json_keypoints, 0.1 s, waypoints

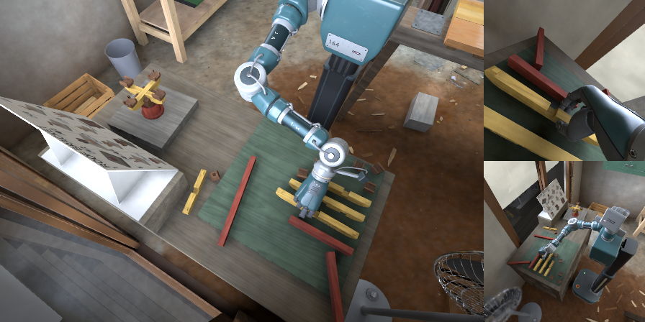R 532 186 887, 0 0 -100, 100 10 0, 16, tips 15 32 123, 24 63 125, 6 63 125, -10 40 65, -21 39 58. Base. Camera 870 167 1707, -38 -28 -88, -59 81 0
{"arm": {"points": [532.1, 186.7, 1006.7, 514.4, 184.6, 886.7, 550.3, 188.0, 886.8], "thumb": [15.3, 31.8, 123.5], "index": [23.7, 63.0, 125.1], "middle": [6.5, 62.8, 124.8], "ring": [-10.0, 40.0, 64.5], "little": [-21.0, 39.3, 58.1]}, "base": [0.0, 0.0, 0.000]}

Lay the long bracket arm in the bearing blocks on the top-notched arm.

{"arm": {"points": [533.6, 180.9, 1037.3, 522.6, 180.1, 917.3, 543.6, 181.9, 917.2], "thumb": [16.7, 45.7, 119.5], "index": [22.8, 53.8, 122.1], "middle": [6.3, 54.6, 121.7], "ring": [-9.9, 39.9, 60.7], "little": [-20.0, 39.2, 55.2]}, "base": [-0.2, 0.0, 0.000]}
